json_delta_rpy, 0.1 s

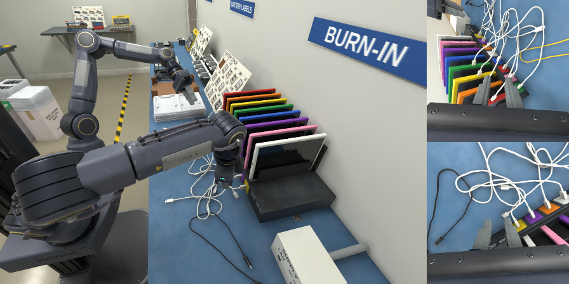R 573 -219 126, 10 13 -99, 43 89 16, 22. L 538 188 199, 36 -70 -61, -28 55 -79, 24. Base. Camera 432 -585 607, 20 74 -64, 97 -24 1

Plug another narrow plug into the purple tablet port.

{"right": {"position": {"x": 2.0, "y": 0.4, "z": -3.5}, "rotation": {"roll": 1.1, "pitch": -0.2, "yaw": -3.7}}}
